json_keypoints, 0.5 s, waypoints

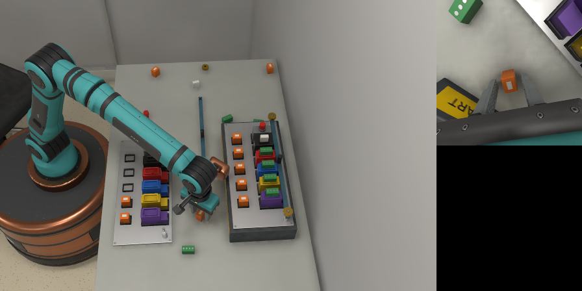R 618 -551 31, 0 0 -100, -75 66 0, 42. Camera 549 -1245 1338, 10 58 -81, 98 -17 0
{"arm": {"points": [617.6, -550.5, 151.1, 640.7, -571.1, 31.1, 594.4, -530.1, 31.1]}}

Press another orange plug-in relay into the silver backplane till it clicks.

{"arm": {"points": [618.2, -550.2, 146.3, 626.3, -557.3, 26.3, 610.0, -542.9, 26.3]}}
